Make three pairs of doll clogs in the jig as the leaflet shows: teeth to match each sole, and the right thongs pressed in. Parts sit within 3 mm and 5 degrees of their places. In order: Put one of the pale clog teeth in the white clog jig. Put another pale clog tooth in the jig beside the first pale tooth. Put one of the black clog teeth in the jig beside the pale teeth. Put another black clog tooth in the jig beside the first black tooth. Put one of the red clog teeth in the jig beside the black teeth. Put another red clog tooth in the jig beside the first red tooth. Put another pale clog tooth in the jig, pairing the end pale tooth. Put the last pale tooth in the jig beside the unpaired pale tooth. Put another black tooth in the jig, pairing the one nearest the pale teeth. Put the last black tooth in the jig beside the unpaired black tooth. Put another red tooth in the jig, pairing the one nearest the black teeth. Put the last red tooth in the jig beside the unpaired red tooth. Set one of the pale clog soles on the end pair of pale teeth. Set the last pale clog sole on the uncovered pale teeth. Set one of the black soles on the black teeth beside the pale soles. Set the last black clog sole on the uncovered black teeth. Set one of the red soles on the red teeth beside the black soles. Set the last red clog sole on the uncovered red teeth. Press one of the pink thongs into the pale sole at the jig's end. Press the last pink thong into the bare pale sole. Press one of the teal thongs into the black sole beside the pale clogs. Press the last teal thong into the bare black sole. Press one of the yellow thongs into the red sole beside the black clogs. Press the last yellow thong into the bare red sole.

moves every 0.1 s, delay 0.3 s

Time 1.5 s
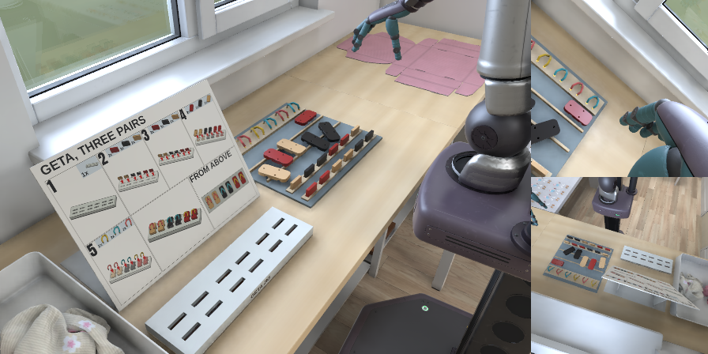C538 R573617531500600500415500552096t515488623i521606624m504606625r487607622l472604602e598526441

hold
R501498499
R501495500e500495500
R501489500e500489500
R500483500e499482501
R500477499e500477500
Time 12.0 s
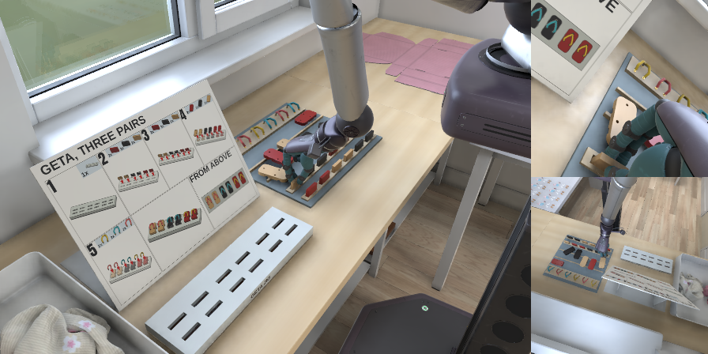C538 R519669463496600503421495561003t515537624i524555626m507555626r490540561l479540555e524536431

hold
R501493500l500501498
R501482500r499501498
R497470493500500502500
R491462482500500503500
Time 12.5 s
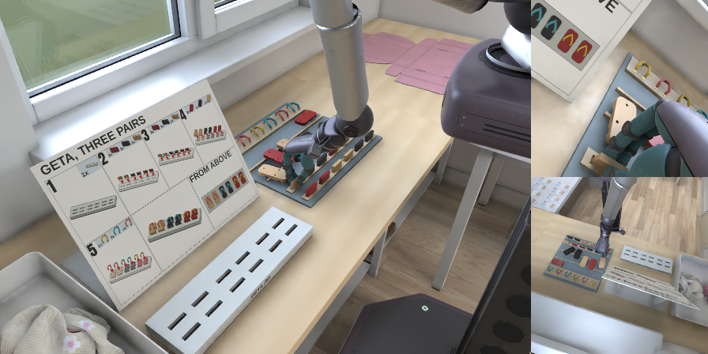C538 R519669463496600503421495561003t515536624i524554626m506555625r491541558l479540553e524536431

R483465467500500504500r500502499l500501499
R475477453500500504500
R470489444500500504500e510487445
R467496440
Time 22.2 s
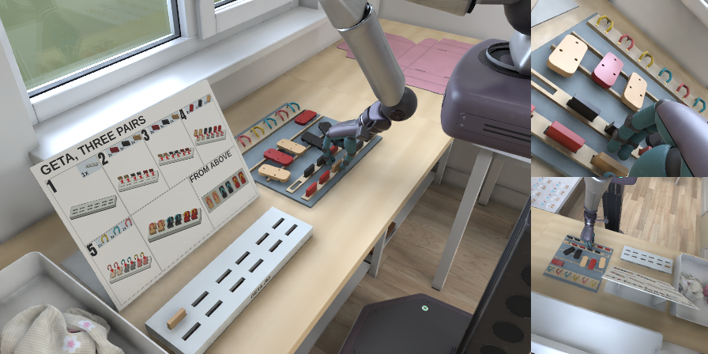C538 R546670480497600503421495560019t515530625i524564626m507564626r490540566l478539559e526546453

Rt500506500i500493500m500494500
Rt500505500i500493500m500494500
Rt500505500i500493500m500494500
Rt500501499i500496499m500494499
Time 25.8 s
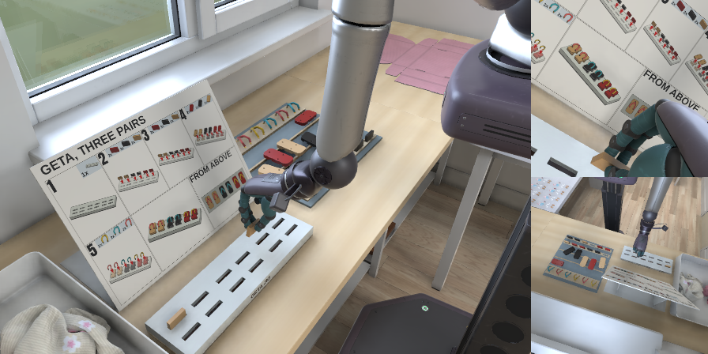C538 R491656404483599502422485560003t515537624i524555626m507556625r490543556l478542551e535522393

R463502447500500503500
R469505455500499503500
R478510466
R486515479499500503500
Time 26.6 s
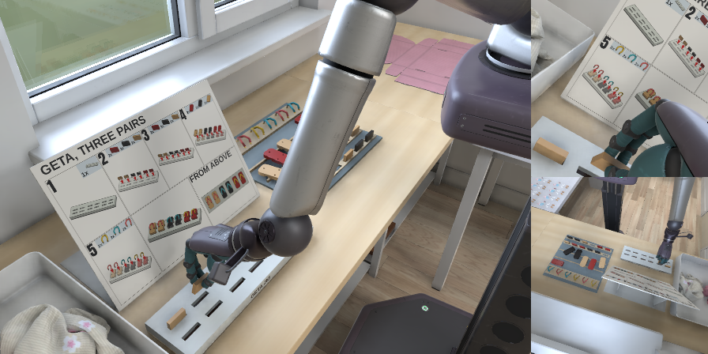C538 R472661376478597501423481560003t515537624i524555626m507556625r490543556l478542551e535536385

hold
hold
R501501500504502500500
R502503500507505500500
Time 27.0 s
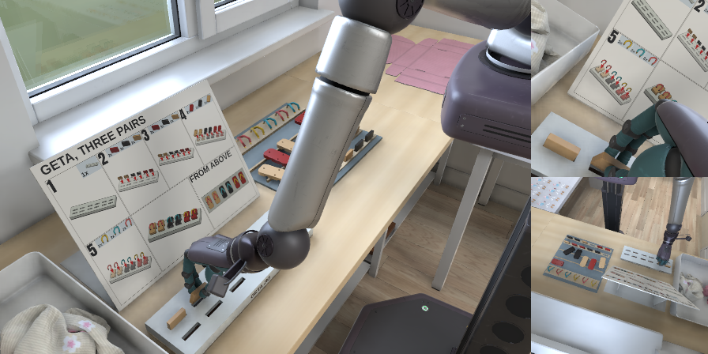C538 R471664375477597501423481561003t515537624i524555626m507556625r490543556l478542551e535539384

R502505499507505499500
R503505500
R503503500
R504501500
R506501500
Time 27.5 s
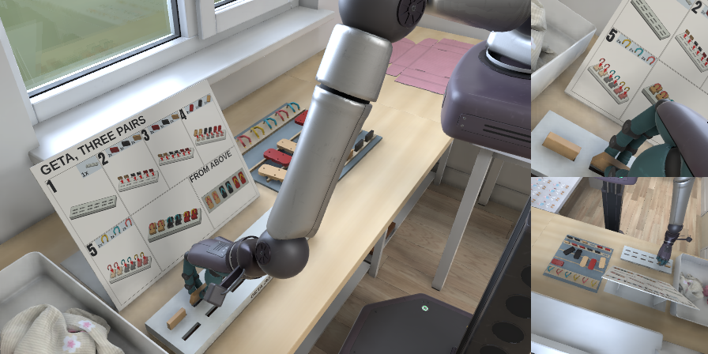C538 R471665375478597507425478562003t515537624i524555626m507556625r490543556l478542551e535542383

R506500501
R504500502499500498500
R502500503498500495500
R499501503497500492500
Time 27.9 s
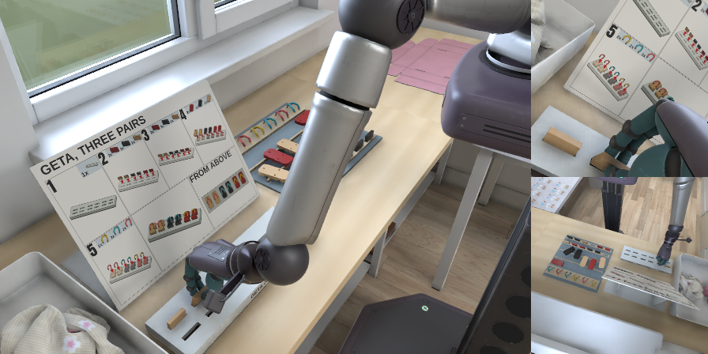C538 R472666375478597509425478563003t515537624i524555626m507556625r490543556l478542551e535543383

R497502502497500489500
R496503501499500488500
R496503500500500488500
R496503500502500490500
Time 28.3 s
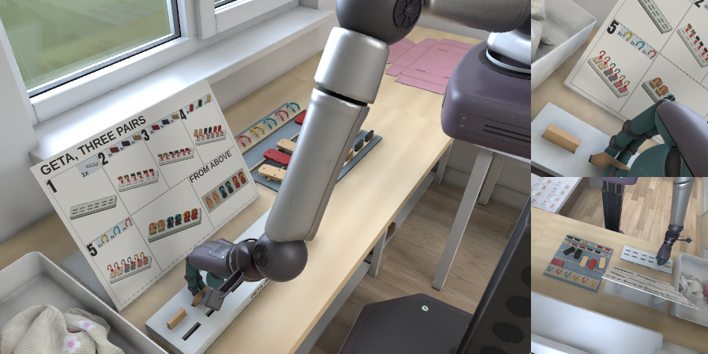C538 R472666375483598507424483563003t515537624i524555626m507556625r490543556l478542551e533542386

R497502499502500492500
hold
hold
hold
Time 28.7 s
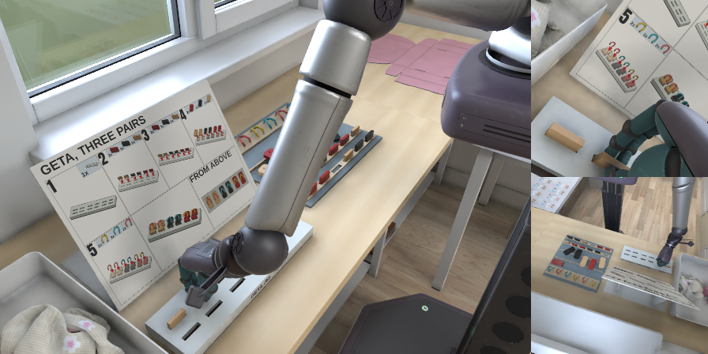C538 R471667375495600507423492563003t515537624i524555626m507556625r490543556l478542551e531543390

hold
Rt502509497i499494498m499496498
Rt501503499i500498499m500499499
Rt500499500i500501500m500501500
R501497500t500497500i500504500m500503500
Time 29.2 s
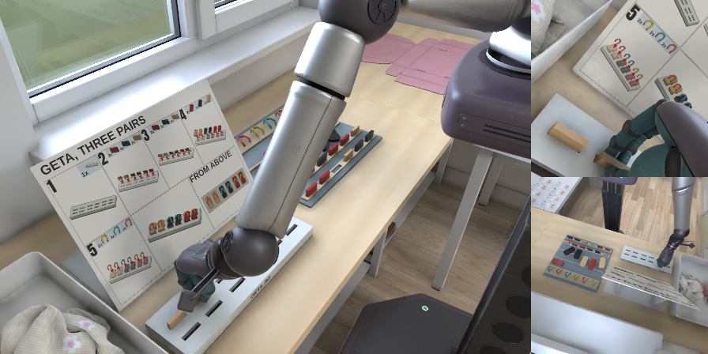C538 R471668375499600508423494563003t515537624i524555626m507556625r490543556l478542551e530545392

R502487501t500495500i500505500m500505500e502489499
R504476505t500499500i500504500m500502500r500499502l500499501e503477501
R511468517t500496500i500506500m500505500r500497503
R519467531499499501500r500498506l501498505
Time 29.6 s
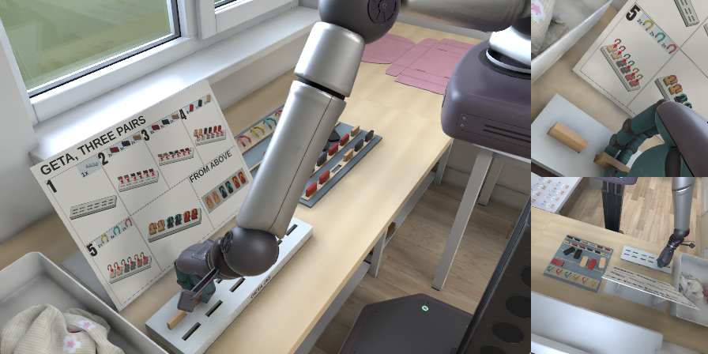C538 R471667375499600508423494563009t515534624i524558626m506559625r490543556l478542551e530544392

R527476546r500499504l501499503
R532486554r500500503l501499506
R535495559r500501504l500499504
R536498559499500500500l500499504e504478511
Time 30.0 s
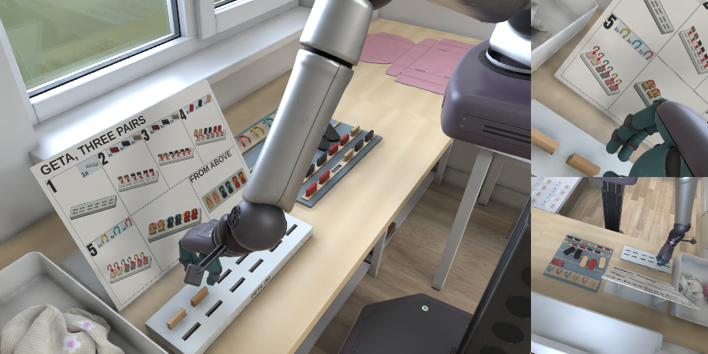C538 R474658381498600508422494563018t515531624i524563626m506563625r490540560l478540554e531535393

R536499561r500501503l500500502
R537499561r500500502
R538499562500499500500
R537498562
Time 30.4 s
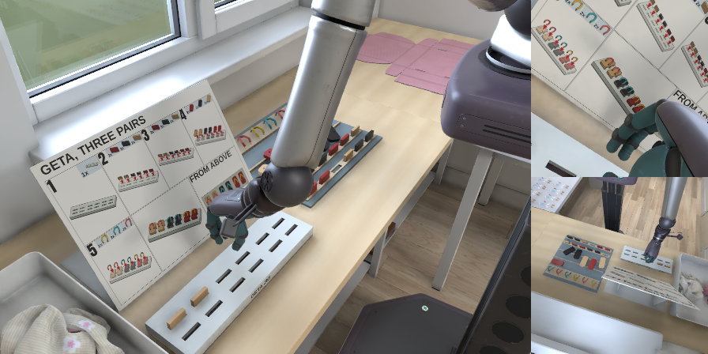C538 R486656402498600507422494562019t515530624i524564626m506564625r490541565l478539559e533522399

R537499561499499500500
R536499560
R537500560
R537500560499500501500
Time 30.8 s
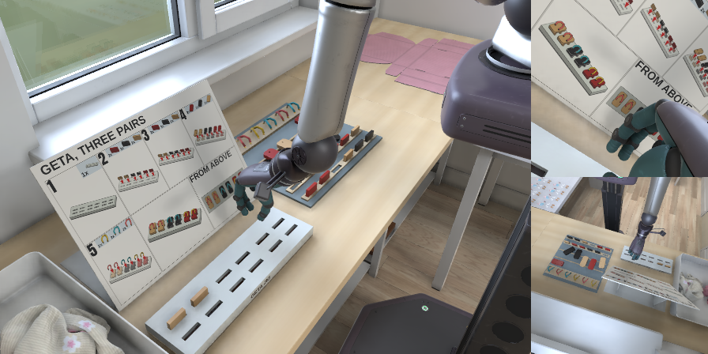C538 R496656420498600506421494562019t515530624i524564626m506564625r490541566l478539559e533519404

R537500560
R537499559
R537499560499499500500
R537499560499499500500
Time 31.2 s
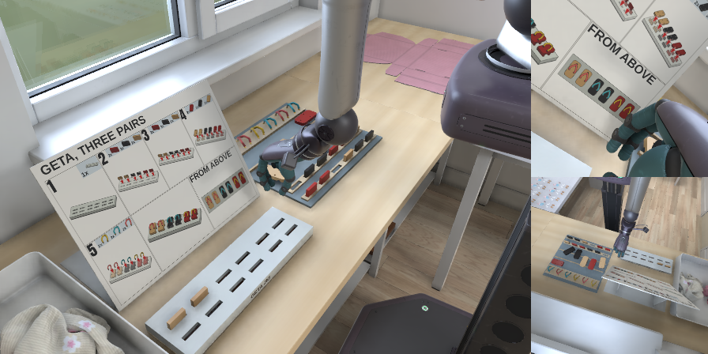C538 R508656440497600505421495562019t515530624i524564626m506564625r490541566l478539559e530518418

R536500558
R533503554499500501500
R527509542499500501500
R521516531
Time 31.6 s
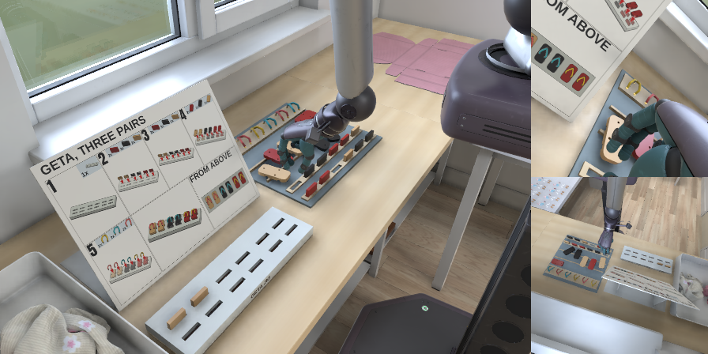C538 R519656459497600504421495561019t515530624i524564626m506564625r490541566l478539559e530519437

R512521518
R507523510
R503517504
hold
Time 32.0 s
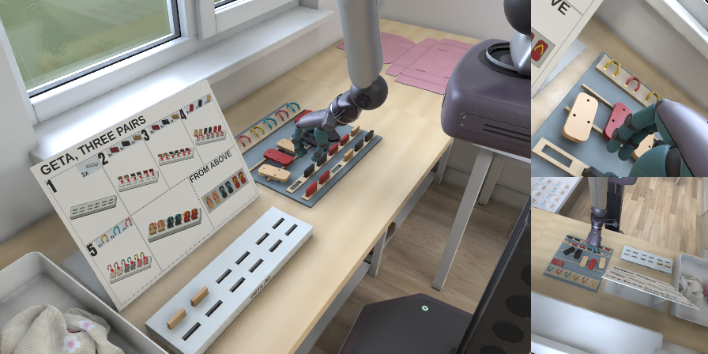C538 R527659473496600503421495561019t515530624i524564626m506564625r490541566l478539559e532523453

hold
R501500500
R501500500
hold
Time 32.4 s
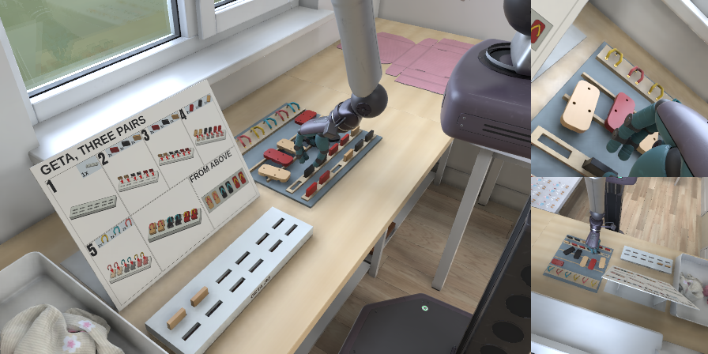C538 R528664475496600503421495561019t515530624i524564626m506564625r490541566l478539559e531530457

R501503500500499500500
R501509500
R501513500
R501515500
R501512500
R501508500
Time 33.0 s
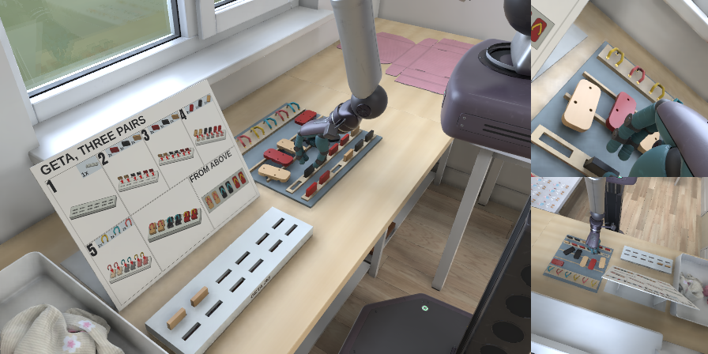C538 R528665475496600503420495560019t515530624i524564626m506564625r490541566l478539559e530531457

R501503500
hold
Rt500505500i500494500m500496500
hold
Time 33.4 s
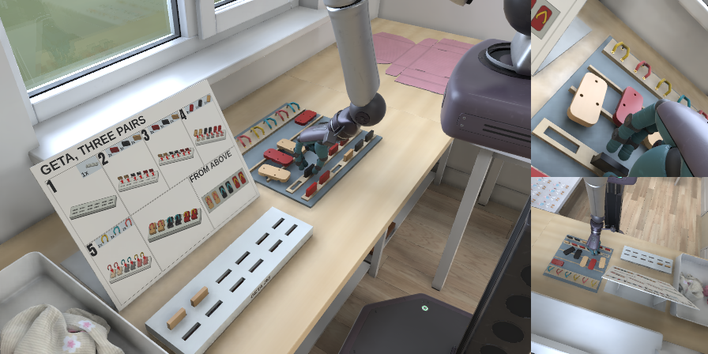C538 R528670475496600503420495560019t515530624i524564626m506564625r490541566l478539559e529536458

Ri499494499m500496500
Rt500504500i499493499m500496500
Rt500504500m500496500
Rt500504500i500496500m500496500
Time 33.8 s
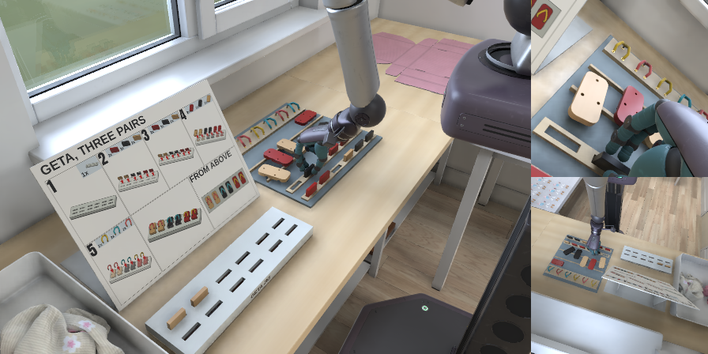C538 R528670474496600503420495560012t515533624i524560626m506561625r490541566l478539559e529536458

Rt500499500i500501500m500495500
Rt500502500i500499500m499500500
Rt501507498i499497499m500499499
Rt501512496i499495498m500498498r500500497l501500498
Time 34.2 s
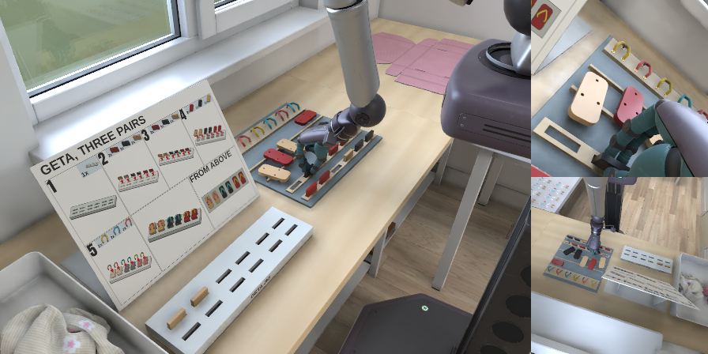C538 R528670474496600503420495560005t515535625i524555626m506557625r490541566l478539559e529536458

Rt502514495i499494497m500495497
Rt501512496i499493498r500500497l501500497
R501498500r500500497
R501488500i498493498l501500498
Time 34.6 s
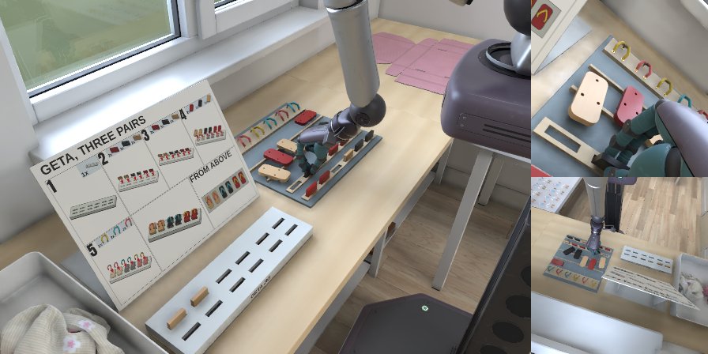C538 R528670474496600503420495560004t515537624i524555625m507557625r490541564l479539559e529536458

R500476499500500501500r500500497l500500498
R495464490500500503500
R488459478499500504500r500500497l500500498
R480467461499501505500
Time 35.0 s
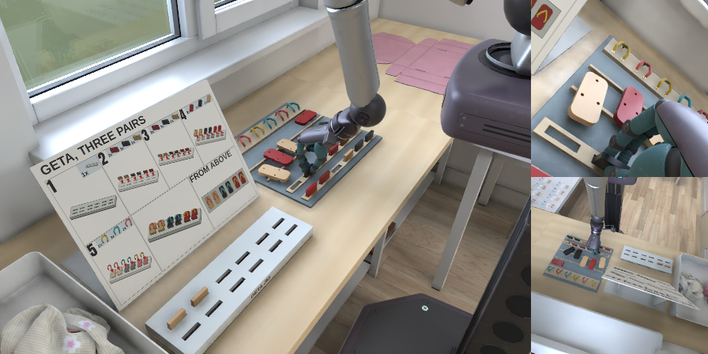C538 R528669474496600503420495560003t515537624i524555626m506556625r490541561l479539556e530535458

R473480449500501504500r500501497l500501498
R469492442500501504500
R467497439500500503500
R468499439500500503500r499501499l500501499
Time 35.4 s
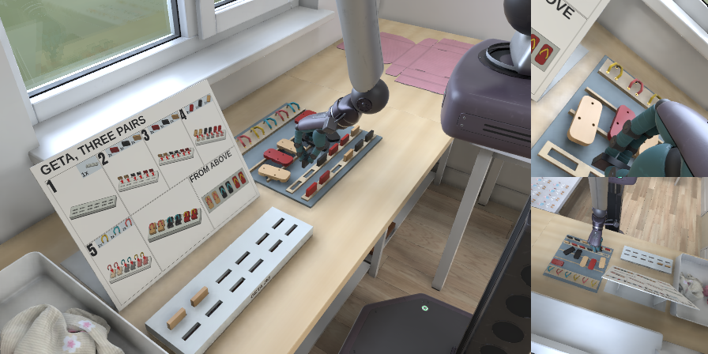C538 R525658469493600503421492561003t514537624i523555626m506556625r490540559l479539554e531524453

R468500439500500504500
R469500440500501504500
R469500440500501504500r500502499l500501499
R469500440500501503500
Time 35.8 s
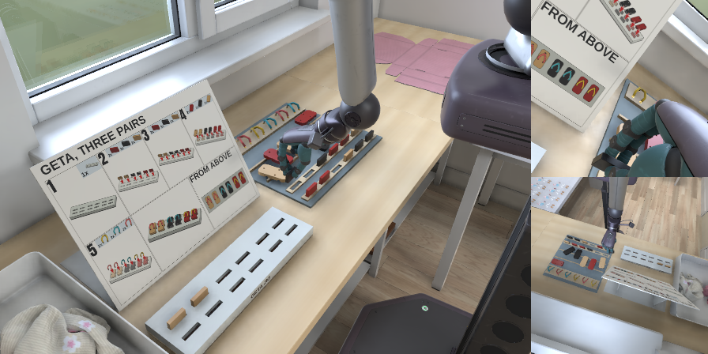C538 R513656447489599503422489561003t514537624i523555626m506556625r490542557l478541552e528521432

R469500439499500503500
R469499439499500504500
R468498439500500504500
R468498439500500504500
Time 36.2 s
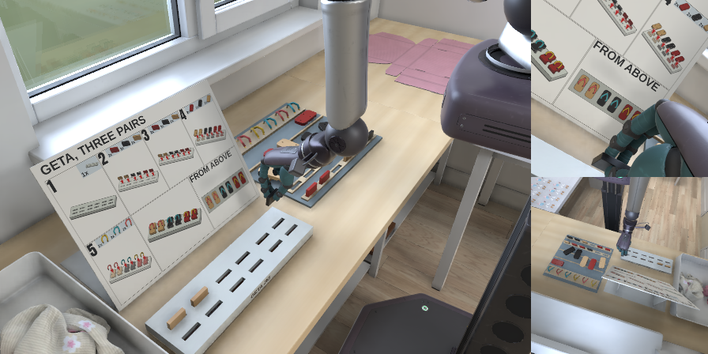C538 R503656430485599503423486562003t514537624i523555626m506556625r490543556l478542551e528522421

R469499440500501504500
R471501444
R475504451500501503500
R481509462500500503500
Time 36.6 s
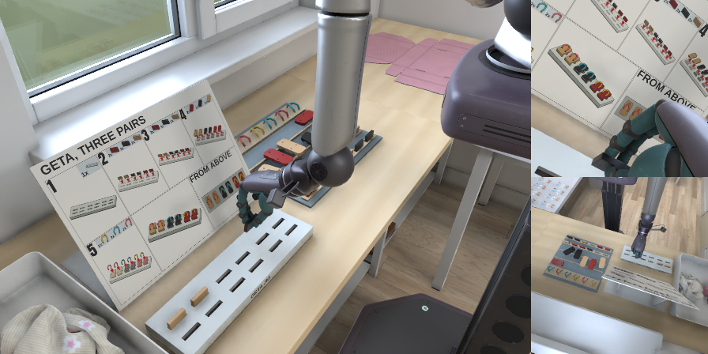C538 R492656410481598503423483562003t514537624i523555626m506556625r490543556l478542551e529524409

R487514474499500504500
R493518485
R497519493
R500513497500500501500
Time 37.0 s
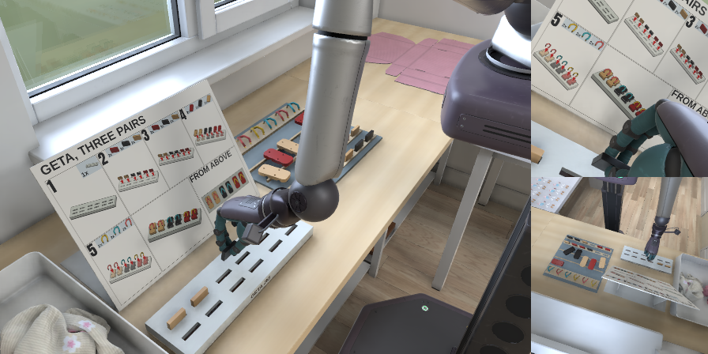C538 R482658391477597503425480563003t514537624i523555626m506556625r490543556l478542551e530531399

R501507499
hold
hold
hold
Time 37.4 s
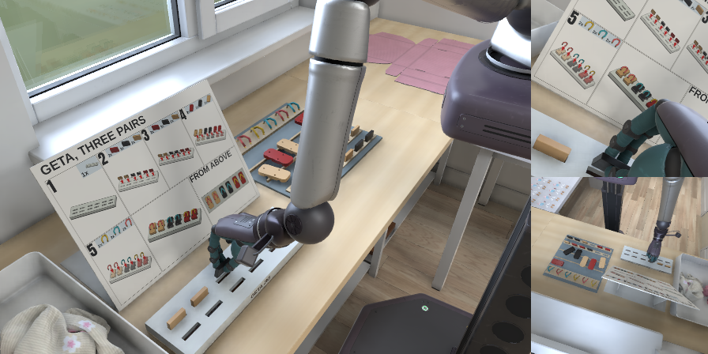C538 R481663389475597503425479563003t514537624i523555626m506556625r490543556l478542551e529537398

R501501500499502502500
R502503500499503504500
R502504500
R502504500
R503503500
